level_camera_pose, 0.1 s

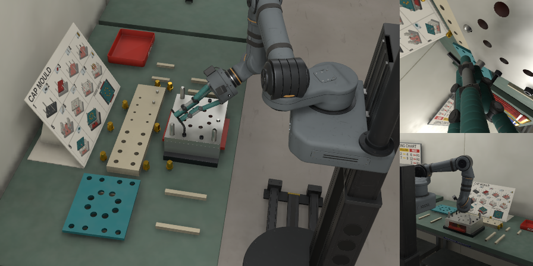R -20 1176 1289, -80 50 -34, 44 87 24, 12. Base. Camera 1304, 3 70 72, 100 -4 0
R495794572420550466544587524012 B500500500

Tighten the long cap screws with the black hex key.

R495793572420550466544587524000
